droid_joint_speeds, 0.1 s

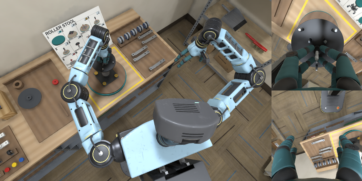R joints 115 72 -82 114 -68 115 138, 378 -304 1187, 0 0 -100, 0 100 0, 112, tips 19 -66 131, 19 66 131, -19 66 131, -19 -66 131. L joints 88 16 -76 59 -98 102 8, 584 113 1047, -2 1 -100, 84 -54 -3, 12, tips 18 15 130, 19 -13 131, -19 -11 130, -19 11 130. Torso joints 732. Base. Camera 72 162 1861, 31 -19 -93, -32 -94 9

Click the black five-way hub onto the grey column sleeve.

[-0.01, -0.02, -0.01, -0.02, -0.01, 0.00, -0.01, 0.00, 0.000, 0.000, 0.000, 0.000, 0.000, 0.000, 0.000, 0.000, 0.000, 0.000, 0.000, 0.000, 0.00, -0.02, 0.00, -0.05, 0.00, -0.01, -0.03, 0.77, -0.002, 0.037, 0.005, 0.000, -0.025, -0.001, 0.000, -0.030, 0.005, 0.000, 0.036, 0.005, 0.000, 0.000, 0.000, 0.00]
